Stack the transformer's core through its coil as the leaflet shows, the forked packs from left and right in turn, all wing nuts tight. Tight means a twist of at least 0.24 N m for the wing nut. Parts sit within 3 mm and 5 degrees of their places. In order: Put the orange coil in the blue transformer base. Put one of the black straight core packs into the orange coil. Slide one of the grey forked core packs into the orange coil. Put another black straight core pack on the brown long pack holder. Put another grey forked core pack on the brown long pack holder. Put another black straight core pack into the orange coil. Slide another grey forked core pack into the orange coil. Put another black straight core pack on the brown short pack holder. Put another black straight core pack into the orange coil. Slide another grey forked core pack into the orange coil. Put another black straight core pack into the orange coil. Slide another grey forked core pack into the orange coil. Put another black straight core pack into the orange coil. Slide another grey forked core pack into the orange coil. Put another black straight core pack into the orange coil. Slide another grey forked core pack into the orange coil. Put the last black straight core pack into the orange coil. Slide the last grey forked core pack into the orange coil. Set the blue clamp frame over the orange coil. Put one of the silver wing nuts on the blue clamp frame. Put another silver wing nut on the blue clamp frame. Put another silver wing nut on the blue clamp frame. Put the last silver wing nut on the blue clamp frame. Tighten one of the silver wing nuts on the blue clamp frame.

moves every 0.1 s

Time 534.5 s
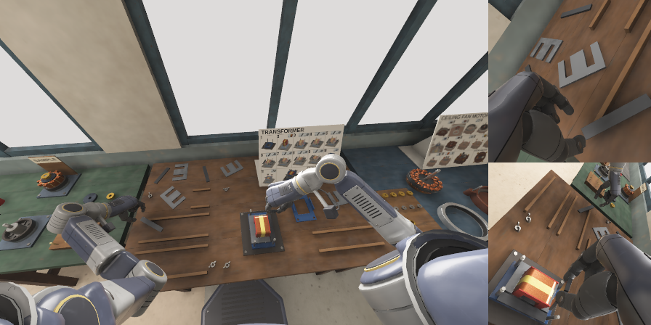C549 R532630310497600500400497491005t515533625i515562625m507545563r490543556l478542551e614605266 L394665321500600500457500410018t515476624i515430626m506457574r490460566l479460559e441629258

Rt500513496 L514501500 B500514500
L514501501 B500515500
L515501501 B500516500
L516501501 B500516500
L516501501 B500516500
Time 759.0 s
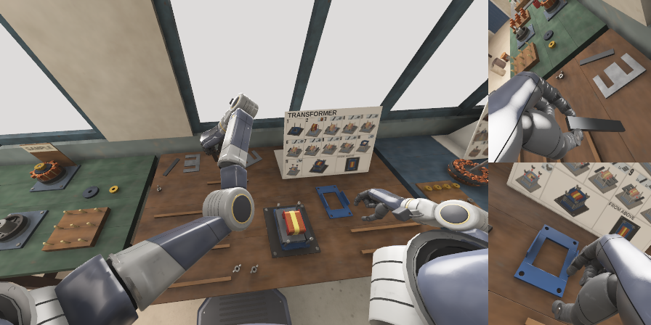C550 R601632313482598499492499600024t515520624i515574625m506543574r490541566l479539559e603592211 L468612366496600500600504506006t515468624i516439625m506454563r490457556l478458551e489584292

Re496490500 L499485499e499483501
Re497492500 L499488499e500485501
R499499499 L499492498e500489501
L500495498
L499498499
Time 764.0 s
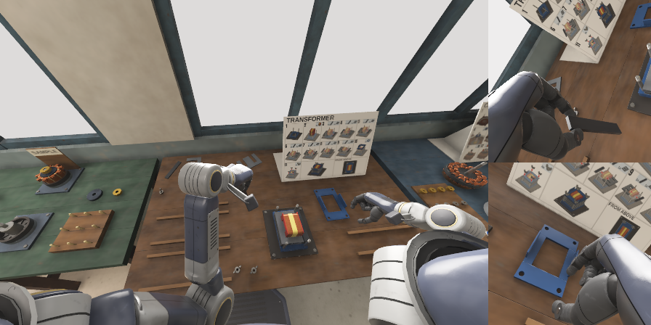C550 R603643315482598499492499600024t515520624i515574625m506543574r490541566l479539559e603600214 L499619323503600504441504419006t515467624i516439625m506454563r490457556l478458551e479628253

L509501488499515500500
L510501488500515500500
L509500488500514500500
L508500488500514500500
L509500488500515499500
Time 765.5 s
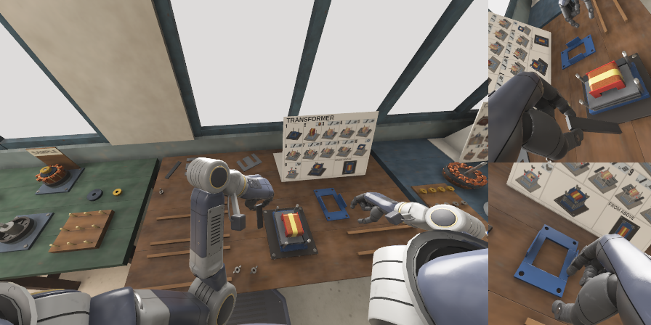C550 R603643315482598499492499600024t515520624i515574625m506543574r490541566l479539559e603600214 L512618309503600502405504469006t515467624i516439625m506454563r490457556l478458551e480626255

L509500488500514499500e498500507
L510500489500514499500e487503513
L511502489500513500500e484504515
L516504492500508500500e493501508
L522504495
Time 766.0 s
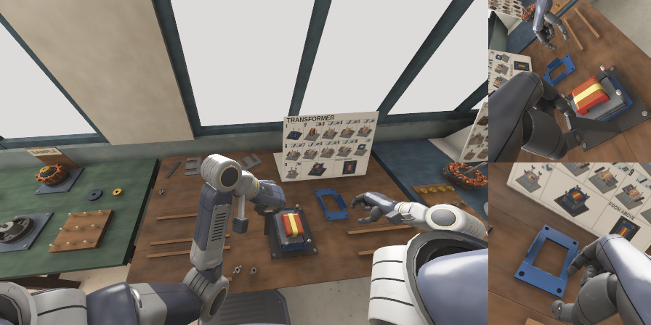C550 R603643315482598499492499600024t515520624i515574625m506543574r490541566l479539559e603600213 L520619305503600501401504489006t515467624i516439625m506454563r490457556l478458551e476628259

L524503497
L522502498
L515501499
R499500499 L509501499
L504501499
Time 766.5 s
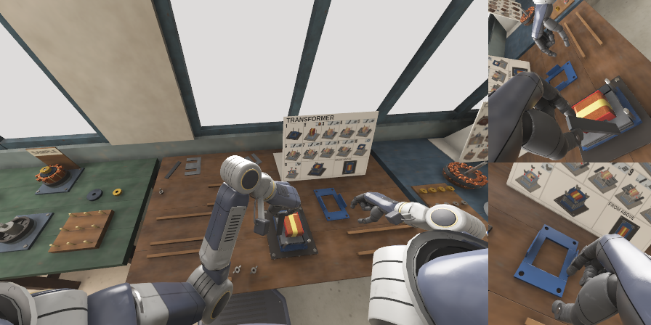C550 R603643315482598499492499600024t515520624i515574625m506543574r490541566l479539559e602600213 L529620304504600501401504488006t515467624i516439625m506454563r490457556l478458551e478627259

Lt501489497i502513496
hold
hold
L501502497
L503503494500501500500
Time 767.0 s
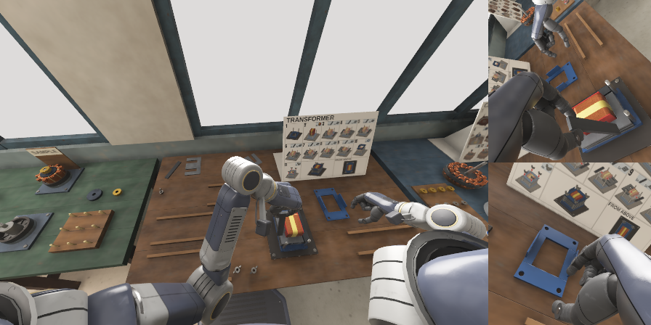C550 R603643315482598499492499600024t515520624i515574625m506543574r490541566l479539559e603600213 L529620304504600501401504488006t515468624i516439625m506454563r490457556l478458551e478627258

L504505492499501499500
L505506492499501499500
L505506495
L504506498
L501506503
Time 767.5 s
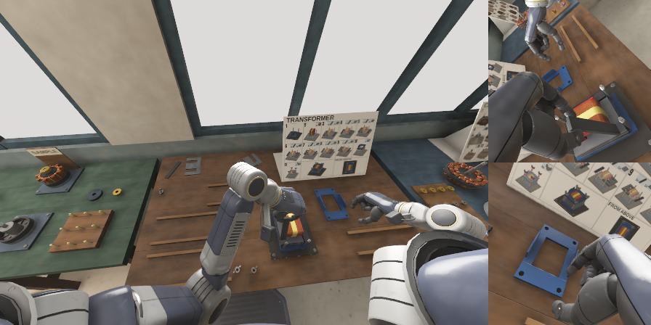C550 R603643315482598499492499600024t515520624i515574625m506543574r490541566l479539559e603600214 L532623302504600500401504490006t515468624i516439625m506454563r490457556l478458551e477628256

L499506508
L498505511500500499500
L497505510
L498506509
L498507509
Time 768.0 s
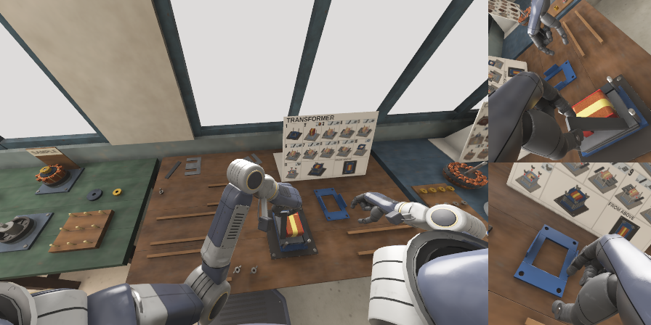C550 R603643315482598499492499600024t515520624i515574625m506543574r490541566l479539559e603600213 L532626308505600500401505490006t515468624i516439625m506454563r490457556l478458551e476628258

L498507509
L498508509
L498508509
L498508509
L498509508
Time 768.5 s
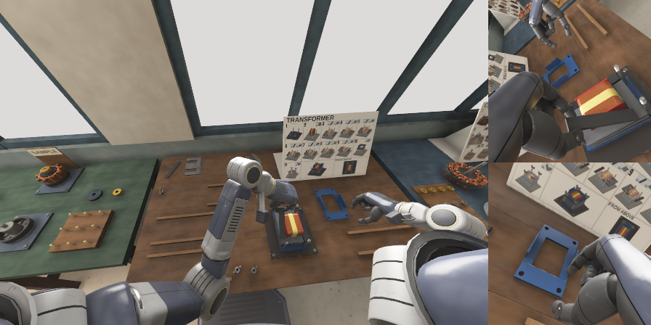C550 R603643315482598499492499600024t515520624i515574625m506543574r490541566l479539559e603600213 L531630313505600500401505490006t515468624i516439625m506454563r490457556l478458551e476627259

L499510507
L499510506
L498510505
L498510502
L499511500
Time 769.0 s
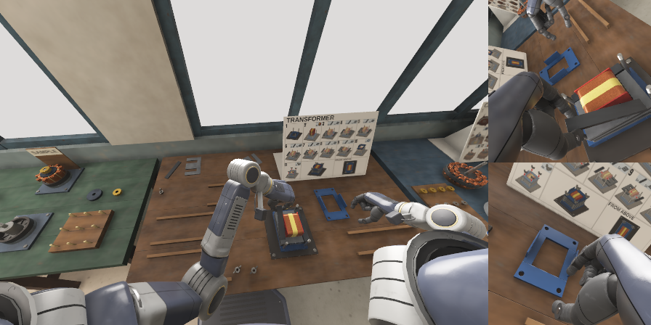C550 R603643315482598499492499600024t515520624i515574625m506543574r490541566l479539559e603600213 L531636316505600500401505490006t515468624i516439625m506454563r490457556l478458551e475628260

L500509499
L500505498
L499502498
L499501499
hold
hold
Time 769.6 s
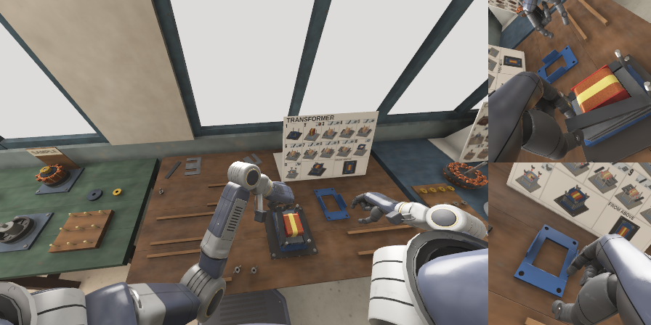C550 R603643315482598499492499600024t515520624i515574625m506543574r490541566l479539559e603600213 L531638316505600500401505490006t515468624i516439625m506454563r490457556l478458551e473629259

L499501499
L499502499
L499504499
L499505499
L499506499
L499506499
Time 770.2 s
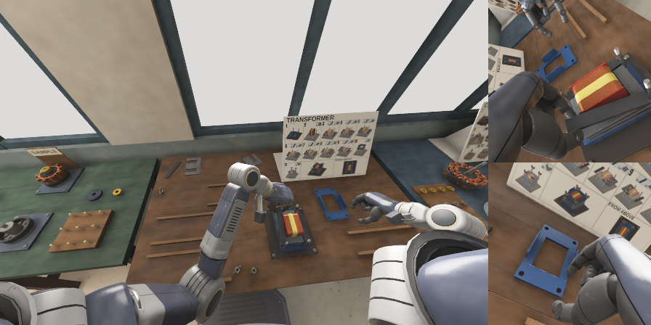C550 R603643315482598499492499600024t515520624i515574625m506543574r490541566l479539559e603600213 L531640316505600500401505490006t515468624i516439625m506454563r490457556l478458551e473629258

L499506499
L499506499
L499506499
L499506500
L499506500
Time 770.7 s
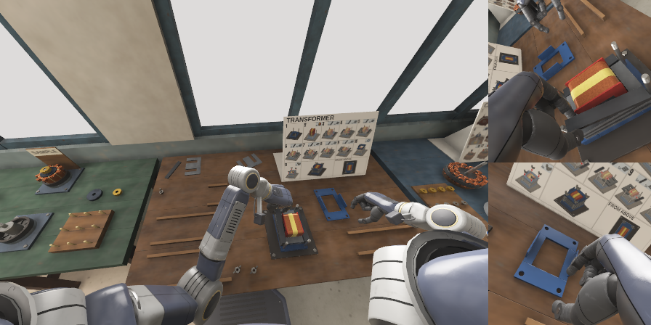C550 R603643315482598499492499600024t515520624i515574625m506543574r490541566l479539559e603600213 L531643316505600500401505490006t515468624i516439625m506454563r490457556l478458551e472630257

L499506499
L499506499
L500506499e503499498
L500504499
L499502499
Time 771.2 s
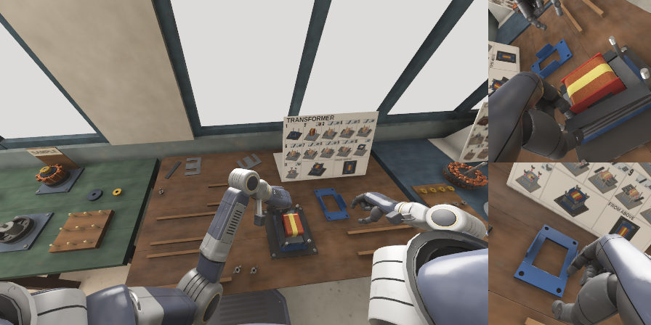C550 R603643315482598499492499600024t515520624i515574625m506543574r490541566l479539559e603600213 L531645317505600500401505490006t515468624i516439625m506454563r490457556l478458551e472630256

hold
L499501499
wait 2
L499501499
L500502499
hold
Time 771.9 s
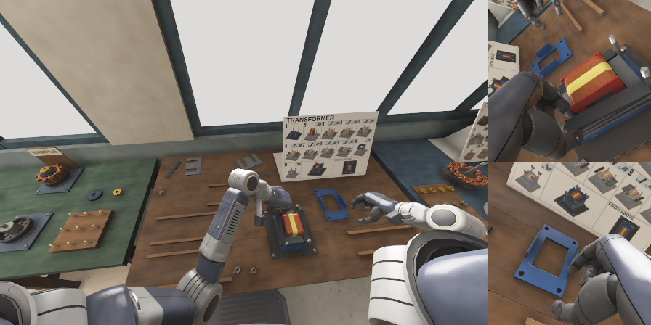C550 R603643315482598499492499600024t515520624i515574625m506543574r490541566l479539559e603600213 L531646317505600500401505490006t515468624i516439625m506454563r490457556l478458551e471630256

L500501499
L500501499
L500501499
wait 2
Lt501494498i501506498
Lt500499500i500501500
Lt500501500i500498500
Lt500503500i500497500
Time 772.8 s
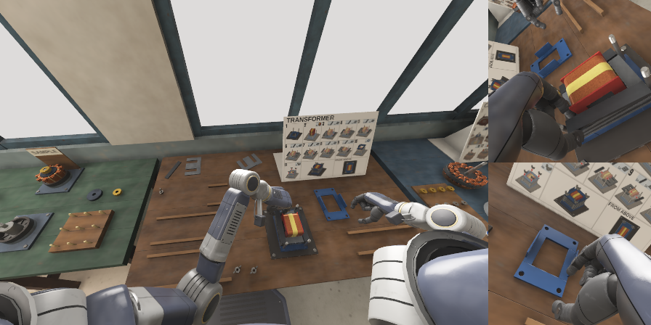C550 R603643315482598499492499600024t515520624i515574625m506543574r490541566l479539559e603600213 L531646317505600500401505490008t515470624i516438625m506454563r490457556l478458551e471630256

Lt500504500i500496500
Lt500503500
hold
Li500499500
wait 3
L499496499
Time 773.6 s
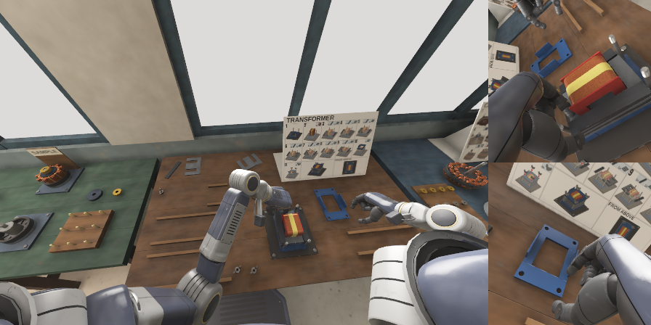C550 R603643315482598499492499600024t515520624i515574625m506543574r490541566l479539559e603600213 L531646317505600500401505490014t515473624i516434625m506454563r490457556l478458551e471630256

L499491499
L499487499
L499484499m500500501
L497483499m500501505r500500503l500501501
L494485499i499499500m500501506r500501504l501502505
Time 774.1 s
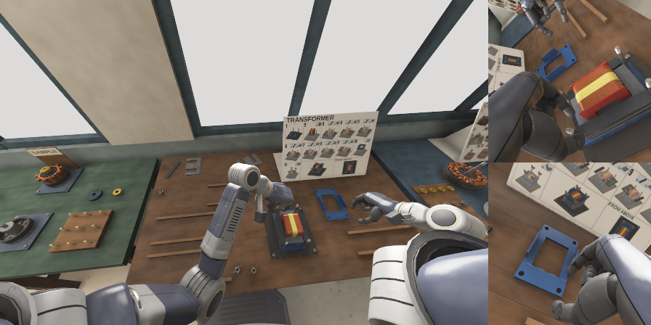C550 R603643315482598499492499600024t515520624i515574625m506543574r490541566l479539559e603600213 L531639317505600500401505490014t515473624i516434625m506455564r490457556l478458551e474629258

L493487499m500500506r500502507l500502504
L493489498m500501506r500501504l501502506
L494492498r500500503
L496495499t500501500m500501504r500500502l501500504
L498497499r500500502l500500502
